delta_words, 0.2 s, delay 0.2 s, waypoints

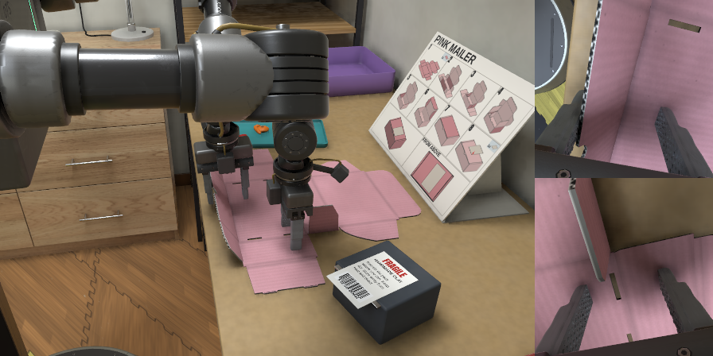R 45 571 737, 0 100 0, 20 0 -98, 62. L -82 558 846, 4 100 1, 98 -4 20, 62. Base. Camera 585, 0 52 85, 100 0 0

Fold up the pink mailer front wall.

R left 1 down 7 tipaway 0 L right 10 up 31 away 7 tipaway 0 close 1 B500500500
